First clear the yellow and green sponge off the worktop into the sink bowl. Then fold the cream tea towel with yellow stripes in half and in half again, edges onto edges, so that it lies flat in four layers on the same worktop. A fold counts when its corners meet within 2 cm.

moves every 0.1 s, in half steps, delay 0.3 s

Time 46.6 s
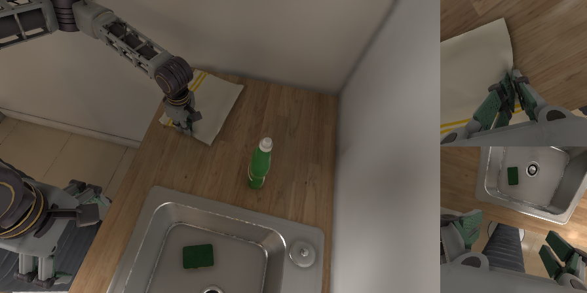C561 R439613271500600501474501403112e383574187 L471676367501600500453501412003e389609425

hold
hold
hold
L497492505
L501476508
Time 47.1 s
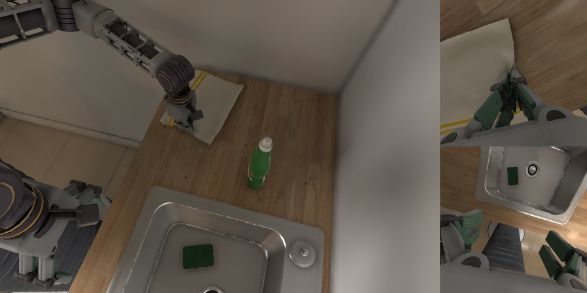C561 R439613271500600501474501403112e383574188 L472676367501600500453500412003e389609425

L503462508
L499458504
L496470501
hold
hold
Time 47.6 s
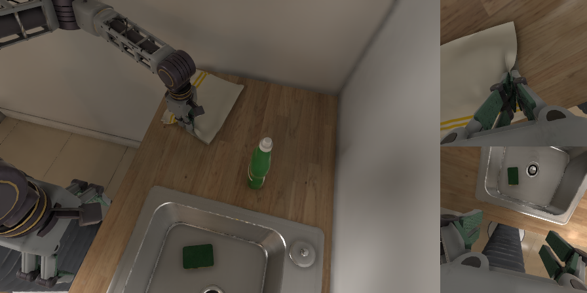C561 R439613271500600501474501403112e383574187 L473671369500600500453500412003e389607426

hold
hold
hold
hold
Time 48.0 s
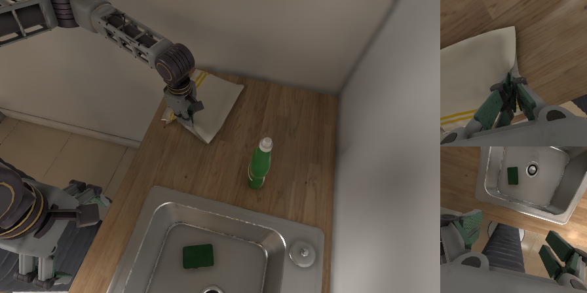C561 R439613271500600501474501403112e383574187 L473669369501600500453500412003e389607426

hold
L496508495e507500496
L496520493
L496524493
L493522492500500500515
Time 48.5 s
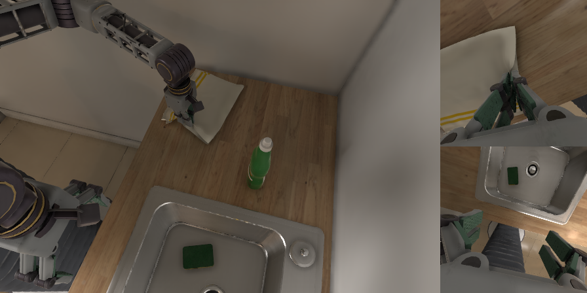C561 R439613271500600501474501403112e383574187 L473669369501600500453500412003e389607426

L491510486
L488498483500500500534
L487492481503500497500
L490492482507500496500
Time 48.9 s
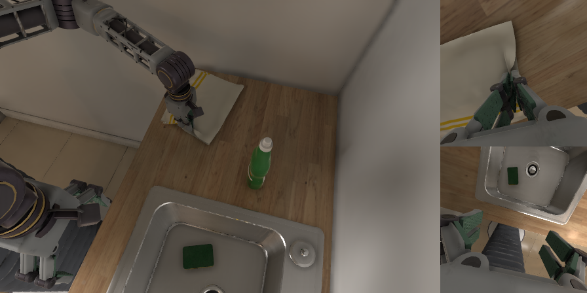C561 R439613271500600501474501403112e383574187 L472675368500600500453500412006e389608425

L495492491509500495500
L499490503509500495500
hold
L499496503502500499500
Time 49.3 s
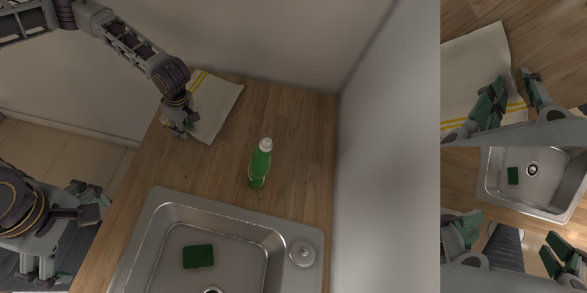C561 R439613271500600501474501403112e383574187 L470674364502600503453504412037e390608425

L497496499
hold
hold
hold
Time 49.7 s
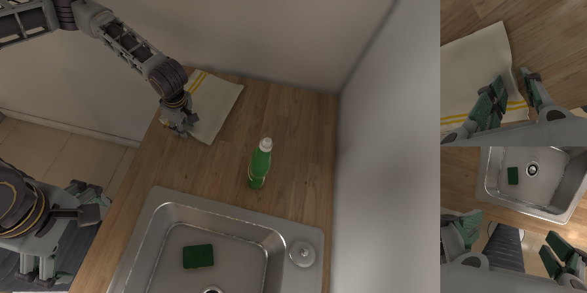C561 R439613271500600501474501403112e383574187 L470673365504600507453508412037e390608425

L497504499
L497512499
L497516499
L498514501500500500492
L499512503502500499500
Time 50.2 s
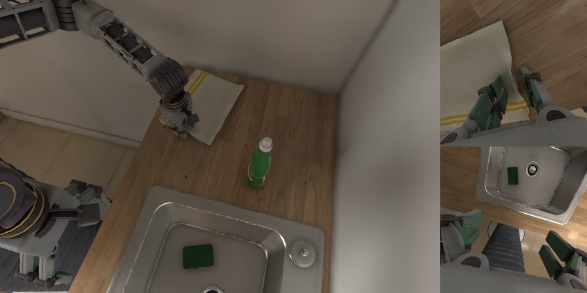C561 R439613271500600501474501403112e383574187 L470675365504600507453508412037e390609425

L502512506502500499484
L504512513505500496500
L505512515507500496491
L505512515509500495500
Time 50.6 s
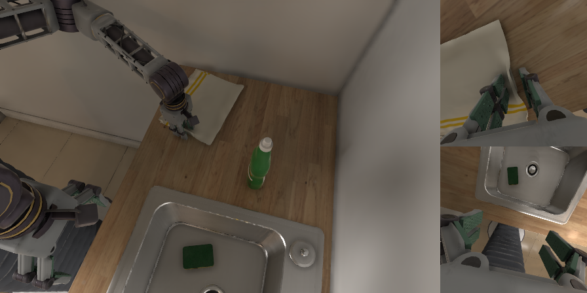C561 R439613270500600501474501404112e383574187 L470675364503600506453507412022e390609424

L505510515510500492492
L503512516510500492500
L500510513507500496500
L500510513
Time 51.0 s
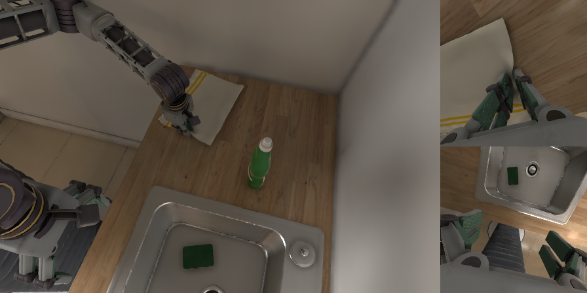C561 R439613271500600501474501403112e383574188 L472676366506599511453512412007e391609424

L500510513
L499510511502500499495
hold
hold
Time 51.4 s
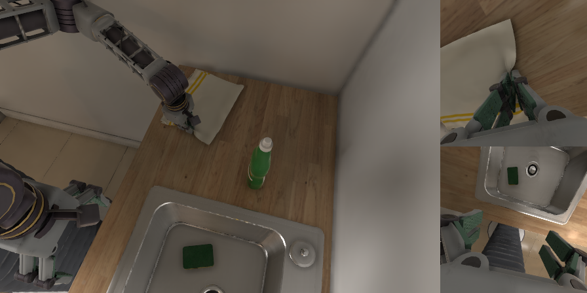C561 R439613270500600501474501403112e383574188 L472676368507599513454515413005e391609424

hold
hold
L498492507498502501500
L499474511495502504500
L501460510493500504500
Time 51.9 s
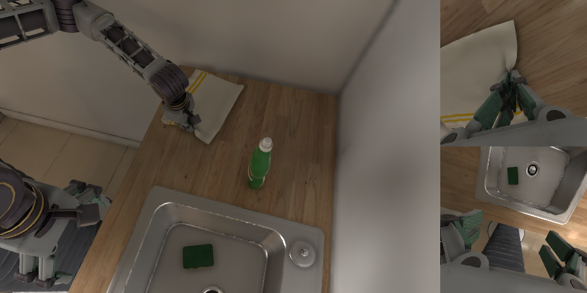C561 R439613271500600501474501403112e383574188 L473676368508599513454515413003e390609424

L500458506492500503500
L498472501494500502500
L497488499
hold
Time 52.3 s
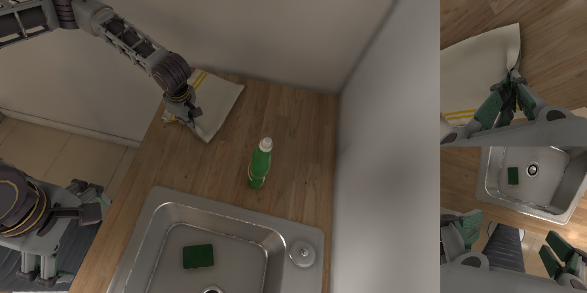C561 R439613271500600501474501403112e383574187 L473670371505600509453510412003e389607426

hold
hold
L497496499
L498494501496500501500
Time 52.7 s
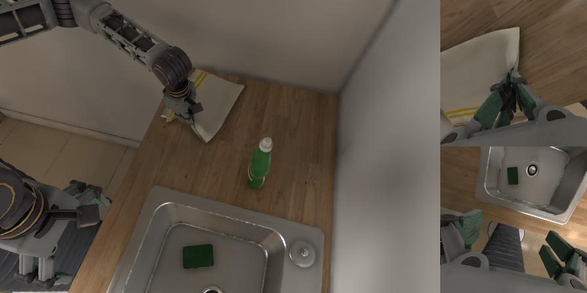C561 R439613270500600501474501404112e383574187 L473669371505600507453509412003e389606426

L499490504487500506500
L503478514486500509500
L508458523
L515442537498500501500
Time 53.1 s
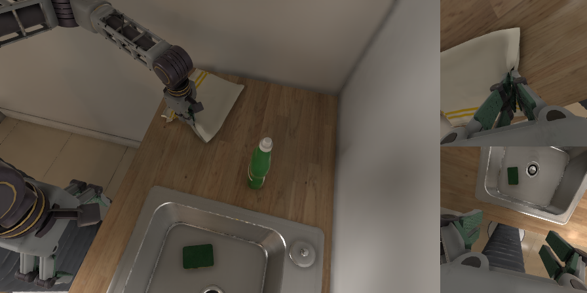C561 R439613271500600501474501403112e383574187 L474668371502600503453504412003e389606426

L522438554
L530446570
L533468580
L537486587
